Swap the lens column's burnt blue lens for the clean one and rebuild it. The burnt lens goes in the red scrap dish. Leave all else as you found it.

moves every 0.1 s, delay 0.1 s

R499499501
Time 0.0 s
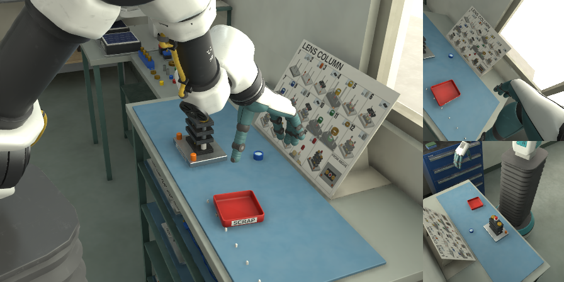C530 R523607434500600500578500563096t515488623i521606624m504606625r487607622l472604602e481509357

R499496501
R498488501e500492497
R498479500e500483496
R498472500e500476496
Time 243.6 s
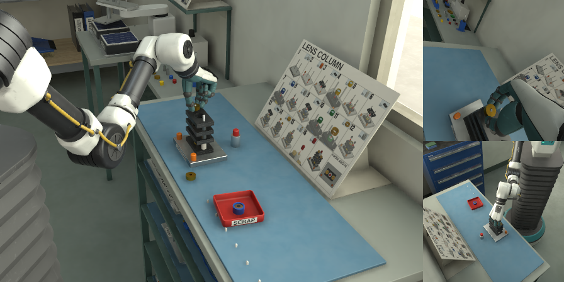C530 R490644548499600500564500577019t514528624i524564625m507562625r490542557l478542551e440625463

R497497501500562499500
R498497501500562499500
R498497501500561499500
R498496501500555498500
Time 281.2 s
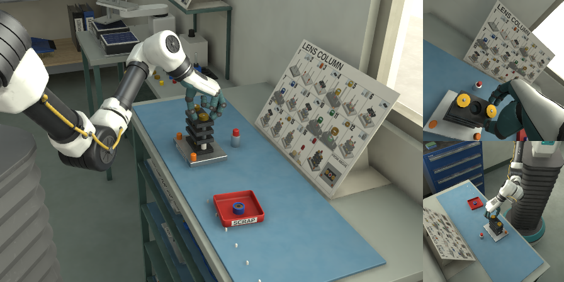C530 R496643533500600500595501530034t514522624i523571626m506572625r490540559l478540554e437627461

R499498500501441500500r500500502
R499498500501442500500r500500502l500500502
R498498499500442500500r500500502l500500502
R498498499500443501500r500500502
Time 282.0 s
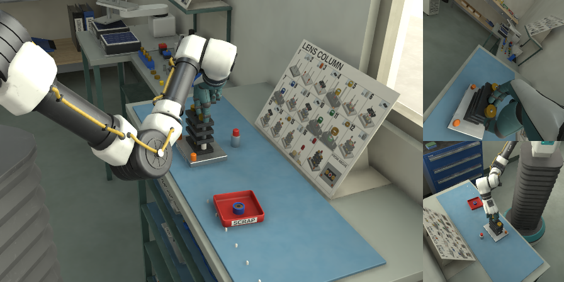C530 R496644533501600499466501594029t515525624i523569626m506569626r490540566l479539560e467619447

R498497500500446501500t500504500i500494500m500494500
R498497500501457501500t500499500i500499500m500494500
R498497499500473500500t500503499i500497499m500499499
R499497497500490500500t500509498i499496499m500499499r500500498l500500498
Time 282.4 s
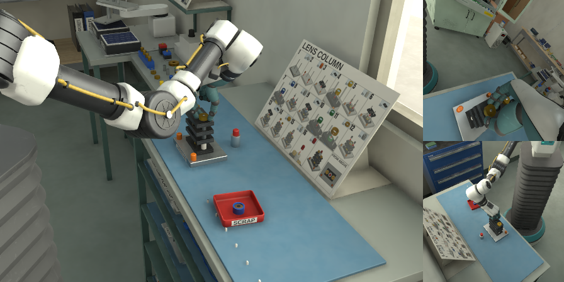C530 R496644534500600500413500549022t515527625i524565626m506563626r490540566l479539560e469606464

R499497497500502500500t500510498i499495499r500500497l501500497
R499498498500518500500m500498499r500500497
R498498499500535499500t501509498i500493498m500496498r500500497l501501497
R498498499500548499500t502510498m500495498r500500497
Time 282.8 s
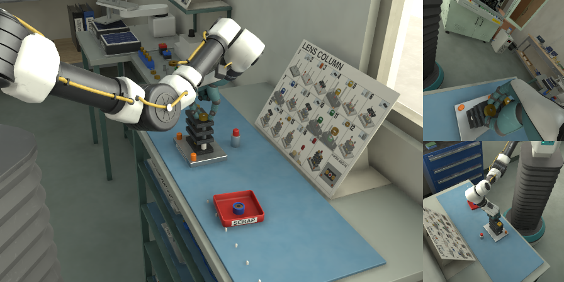C530 R496644533500600500413500550020t514529624i523565626m507564626r490540563l479539557e469606464

R498498499500554500500t503511497i499492498r500500497l500500498
R498498499500558500500t504512497m499494498r500500497l500500498
R498498499501559500500l500500498
R498498500501558500500r500501497l500501498
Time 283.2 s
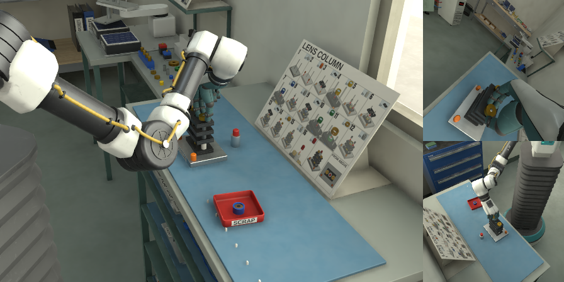C530 R496644533500600499466501594020t514529624i524564626m507564625r490540560l479540554e467619447

R498498500501558500500l500501498
R498498500500559499500
R498498500500559499500r499501499l500501498
R498498501499558499500
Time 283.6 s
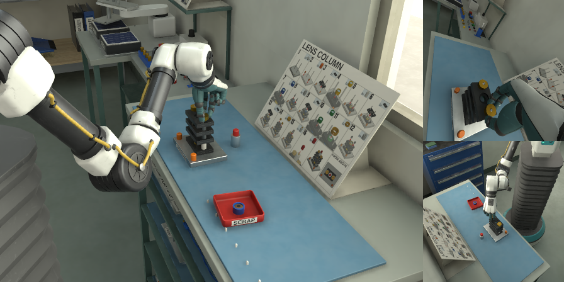C530 R496644533499600500543500590019t515529624i524564626m506563625r490541557l478541552e453628447

R498498501499560499500
R498498501499561499500m500496499r500501499
R498498501499562499500
R498497501499560499500
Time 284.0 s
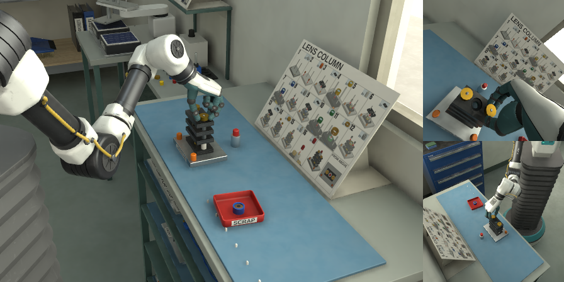C530 R496644533499600501595501531019t514529624i524564626m506563625r490542556l478542551e437628461

R498497501499557499500
R499497501499548499500
R499497500499533499500
R499497500500517500500t503508498i499495498m500497498
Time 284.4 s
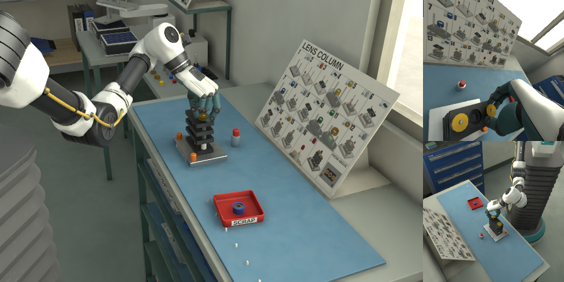C530 R496644533500600500590500457019t514529624i524564626m506563626r490542556l478542551e435617476

R499497500500503500500t501502500i500499500m500499500
R499497500500490500500t500498500i500502500m500502500
R499497501500472500500t500497500i500504500m500504500
R499498500500456500500t501494500i500508500m500508500r500500501l500500501
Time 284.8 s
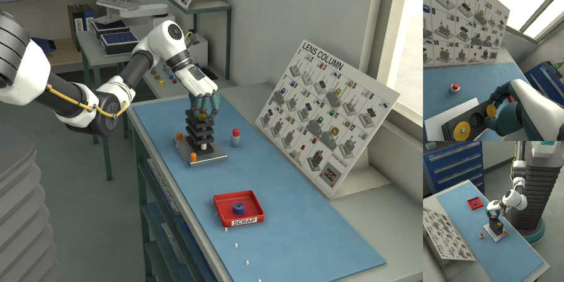C530 R496644533500600500586500449022t513527625i524564626m506564626r490542556l478542551e436615477

R498499499500446500500t501494500m500508500r500500503l500498504
R498498498500442500500t501497500i500504500m500505500r500499504l501497504
R499498499500440500500t501500500m500501500r500498507l500499504
R499498499500439499500i500499500l500500502
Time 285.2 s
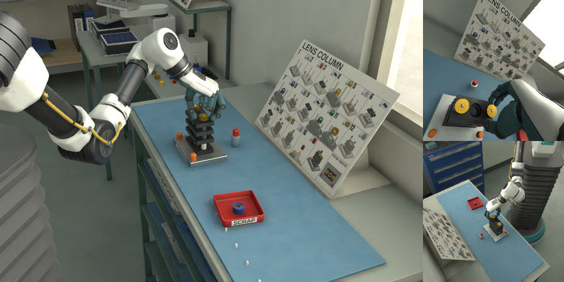C530 R496644533499600500599501514035t514522625i524572626m506572626r490542559l478540554e435626465

R499498500501440500500r500500503l500500502
R498498500501442500500r500500502
R499498500501442501500r500500502l501500502
R498499499500442501500
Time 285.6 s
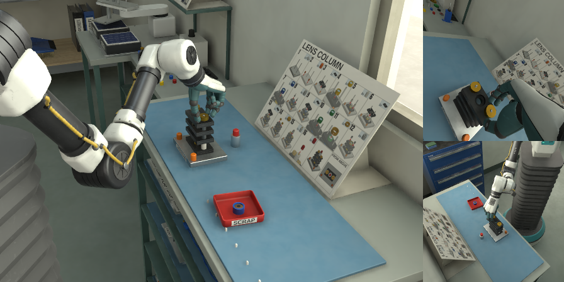C530 R496643533501600500557500582034t515522625i524571626m506572626r490541564l478539556e448629450

R499498499500442501500l500500502
R499498500500441501500l500500502
R499497500500442501500
R499497500500442502500t500504500i500494500m500496500
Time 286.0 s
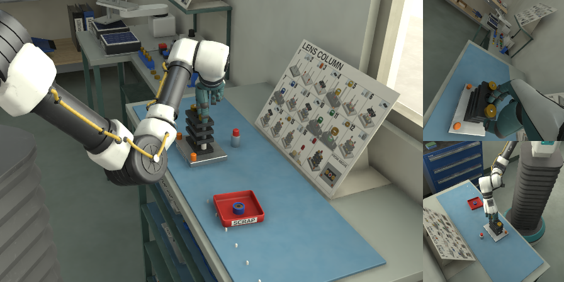C530 R496644533501600499491501600034t515522625i524571626m506572626r490540566l478539558e465621445

R499498500500445502500t500506500i500493500m500494500
R499498500500449501500i500493500
R498497499500461501500t500505500i500493500m500494500
R498496499500477500500t500505500i500497499m500494500
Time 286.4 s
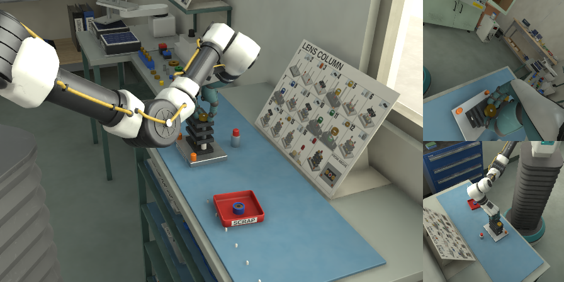C530 R496644533500600500419500558024t515527625i524565626m506566626r490540566l478540559e469608461

R498497498500490500500t500500499m500494500
Ri499499499m500494500
R499498498500499500500t500507498i499494499m500498498
R499498499t500513498i499492499m500497498r500500498l501500498
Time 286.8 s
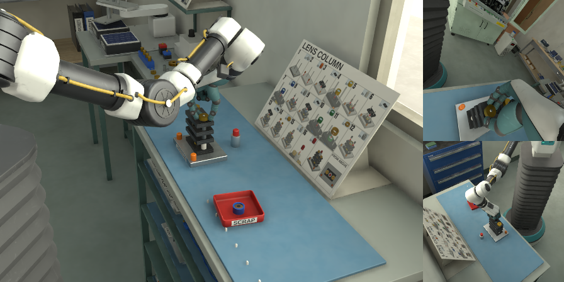C530 R496643533500600500408500540021t515526625i524564626m506562627r490540566l478540559e468603467

Rt501516497i499491498m500495497r500500497
Rt500512498l501500497
R499498499500507500500t500512497r500500497
R499498499500524499500r500500497l500500498
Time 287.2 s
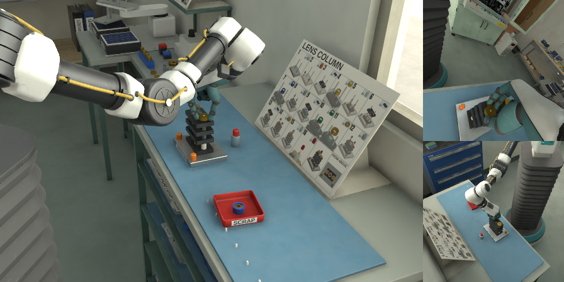C530 R496643533500600500408500539019t515529625i525563626m506562626r490540563l479540557e468603468

R499498499500540499500l500500498
R499498498501551500500t502513496m500494497r500500497l500500498
R499499499501555500500i498491497l500501498
R498498499501558500500m500493497r500501497l500501498
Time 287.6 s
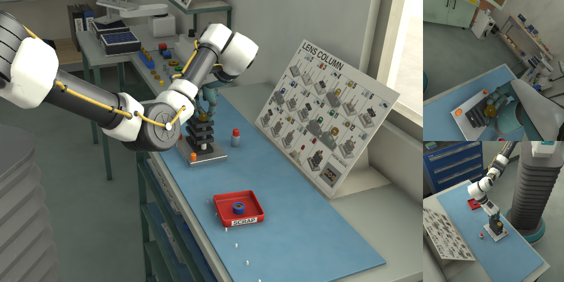C530 R496643533500600499435501576019t514529625i525563626m506563626r490540560l479540555e469613454

R498498500500557500500l500501498
R498498500500558500500
R498498500500558500500t503513497r500501498l500501498
R498498500500559499500
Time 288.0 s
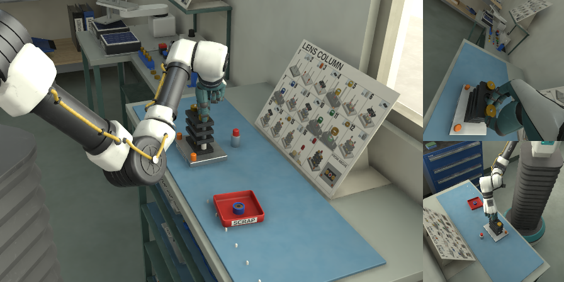C530 R496644533499600500508501600019t514529624i525562626m506562625r490541557l478541552e461624444

R498498500500558499500
R498498500499559499500i498492498r499502499
R498498500499560499500
R498498500499560499500
